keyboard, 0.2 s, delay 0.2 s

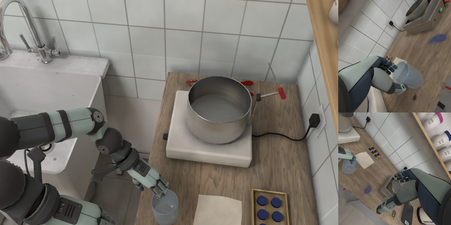R -153 589 198, 0 100 0, 99 0 -15, 81, tips 13 -10 103, 18 89 104, 3 90 105, -11 90 102. L -61 827 374, 12 99 -7, -87 14 47, 48, tips 13 -9 105, 18 -69 105, 3 -70 105, -10 -70 102. Camera 958, -1 78 63, 100 1 0

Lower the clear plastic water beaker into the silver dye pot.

L> f10
